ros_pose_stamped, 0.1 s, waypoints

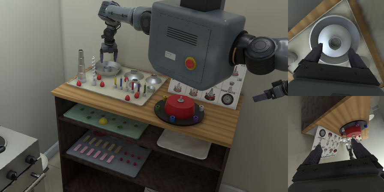R 376 -182 219, 7 76 -64, -100 9 0, 94. L 267 821 94, 7 16 -98, 92 -40 0, 83. Base. Camera -930 -592 861, 65 58 -49, 69 -72 7
right_pose: {position: {x: 0.3762, y: -0.1822, z: 0.2195}, orientation: {x: -0.613, y: 0.668, z: 0.284, w: 0.313}}
right_gripper: {position: 0.0940}
left_pose: {position: {x: 0.2675, y: 0.8212, z: 0.0937}, orientation: {x: -0.834, y: -0.545, z: -0.074, w: 0.046}}
left_gripper: {position: 0.0830}
base: {forward: 0.0000, left: 0.0000, turn_left: 0.000}

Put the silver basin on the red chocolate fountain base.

right_pose: {position: {x: 0.3764, y: -0.1820, z: 0.2192}, orientation: {x: -0.609, y: 0.671, z: 0.285, w: 0.312}}
left_pose: {position: {x: 0.2687, y: 0.8245, z: 0.0876}, orientation: {x: -0.833, y: -0.546, z: -0.075, w: 0.049}}
base: {forward: 0.0001, left: -0.0003, turn_left: 0.000}
